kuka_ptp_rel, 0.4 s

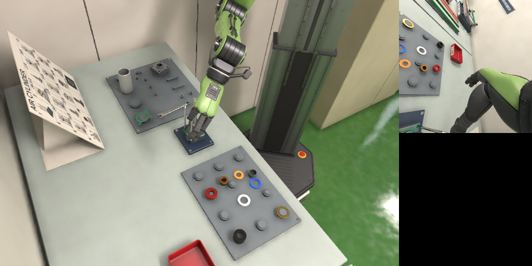R joints 1 25 106 -69 -3, 491 -366 187, 1 -46 -89, 100 4 -1, 96, tips 15 -12 123, 24 106 124, 6 106 125, -10 40 66. Torso joints 940. Base. Camera 1102 -274 881, -63 -8 -77, -16 99 3

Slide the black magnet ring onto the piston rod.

PTP_REL {A1 0.20, A2 -0.01, A3 0.13, A4 -0.33, A5 -0.08}
SET_torso({t1 -27.5})
